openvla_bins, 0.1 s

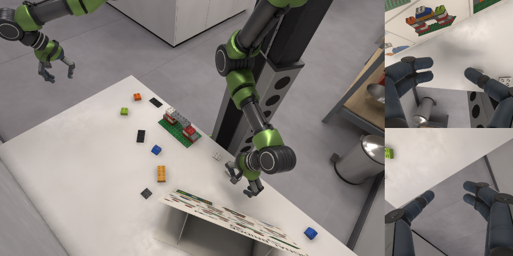R -518 -203 917, -10 59 80, -93 22 -28, 46, tips 0 -33 146, 12 31 146, -12 31 146. L 170 203 825, -5 70 71, -66 -56 50, 44, tips 0 31 129, 12 -30 131, -12 -30 130. Base. Camera 1629, 11 -60 -80

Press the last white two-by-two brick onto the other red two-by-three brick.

128 128 128 128 128 128 94 128 128 128 128 128 128 128 128 128 126 123 146 133 129 132 89 128 128 128 128 128 128 128 128 128 128 128 128
